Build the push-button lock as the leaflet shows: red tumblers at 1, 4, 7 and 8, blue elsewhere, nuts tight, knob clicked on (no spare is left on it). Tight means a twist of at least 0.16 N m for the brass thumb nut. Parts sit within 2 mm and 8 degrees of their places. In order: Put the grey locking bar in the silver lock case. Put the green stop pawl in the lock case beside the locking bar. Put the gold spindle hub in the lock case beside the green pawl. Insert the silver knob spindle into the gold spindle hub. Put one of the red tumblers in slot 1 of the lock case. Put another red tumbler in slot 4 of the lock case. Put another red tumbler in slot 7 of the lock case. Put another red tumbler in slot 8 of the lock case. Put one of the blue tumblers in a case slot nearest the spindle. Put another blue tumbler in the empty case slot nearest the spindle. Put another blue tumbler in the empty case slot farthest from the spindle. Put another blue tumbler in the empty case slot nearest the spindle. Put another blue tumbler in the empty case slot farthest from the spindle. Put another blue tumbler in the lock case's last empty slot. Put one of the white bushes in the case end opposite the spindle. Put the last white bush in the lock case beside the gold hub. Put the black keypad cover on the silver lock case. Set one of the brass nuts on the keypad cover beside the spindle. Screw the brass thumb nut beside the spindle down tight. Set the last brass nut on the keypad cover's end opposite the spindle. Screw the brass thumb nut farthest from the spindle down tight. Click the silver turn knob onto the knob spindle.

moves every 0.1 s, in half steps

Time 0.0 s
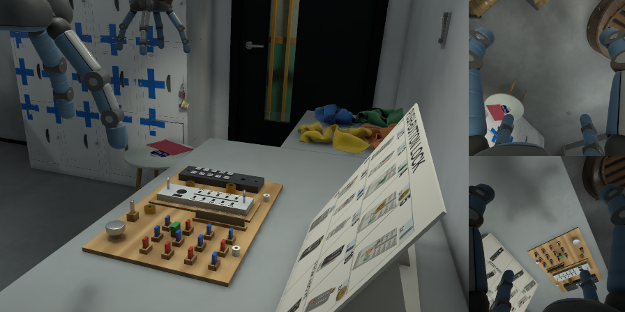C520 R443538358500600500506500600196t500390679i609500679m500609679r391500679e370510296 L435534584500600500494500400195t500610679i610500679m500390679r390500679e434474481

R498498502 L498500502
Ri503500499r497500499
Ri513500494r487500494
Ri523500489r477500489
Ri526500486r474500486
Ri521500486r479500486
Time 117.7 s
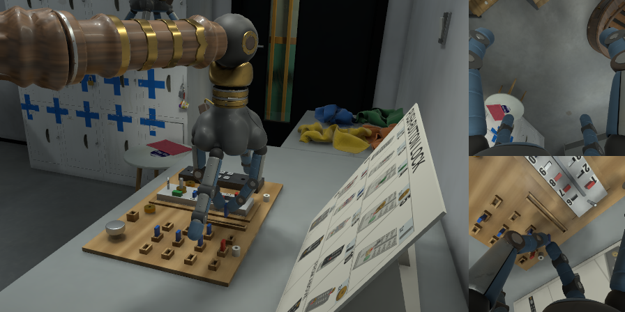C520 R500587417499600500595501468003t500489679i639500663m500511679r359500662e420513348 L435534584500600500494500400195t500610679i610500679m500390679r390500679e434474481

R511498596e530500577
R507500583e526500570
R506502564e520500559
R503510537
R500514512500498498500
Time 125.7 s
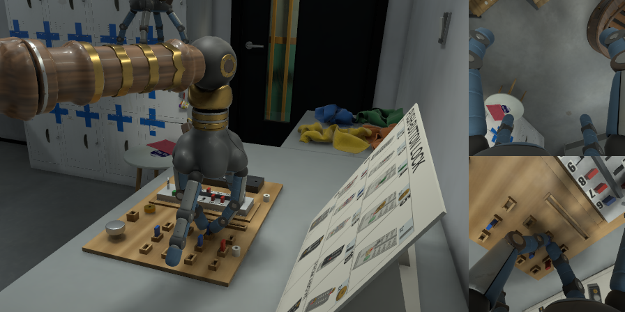C520 R492595410500600500595500468002t500490679i638500663m500512679r360500663e414519340 L435534584500600500494500400195t500610679i610500679m500390679r390500679e434474481

R498474502
R496464520e512482512
R490464553e523480531
R485474581e530486548
R482488596500498500500
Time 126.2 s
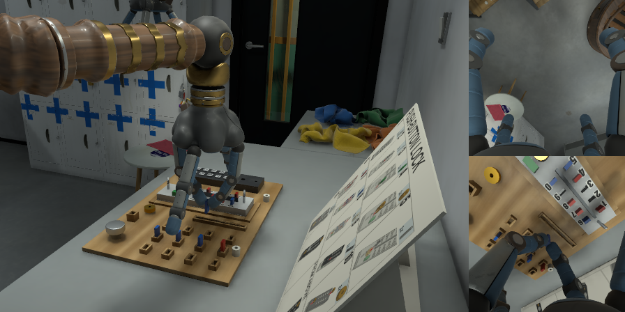C520 R490587422500600500595500468002t500490679i639500663m500512679r361500664e418515345 L435534584500600500494500400195t500610679i610500679m500390679r390500679e434474481

R484496595
R484498585
R487502561e516502544
R492508531
R496508511
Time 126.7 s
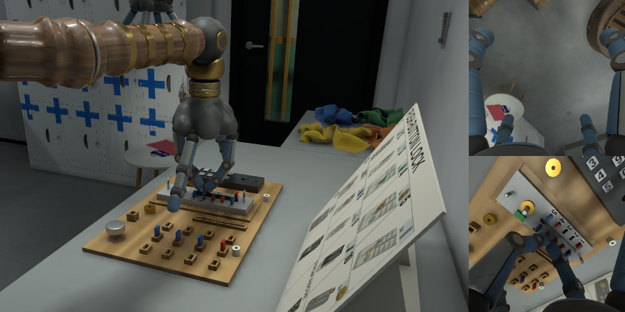C520 R488589439500600499595500469002t500490679i639500663m500512679r361500664e423516357 L435534584500600500494500400195t500610679i610500679m500390679r390500679e434474481

hold
R498500500
hold
hold
R496500499
R496502499
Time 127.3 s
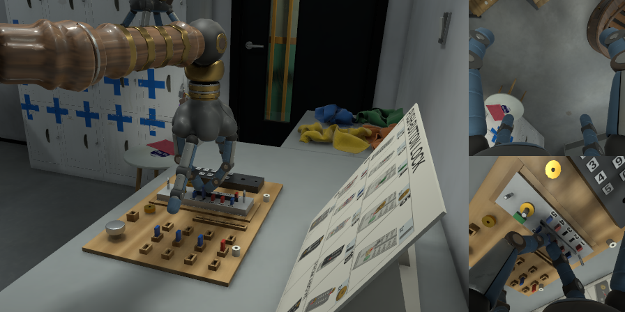C520 R488589439500600500595500469002t500490679i639500663m500512679r361500664e423517357 L435534584500600500494500400195t500610679i610500679m500390679r390500679e434474481

R498502500
hold
R498500500
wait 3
R498500500
R498502498
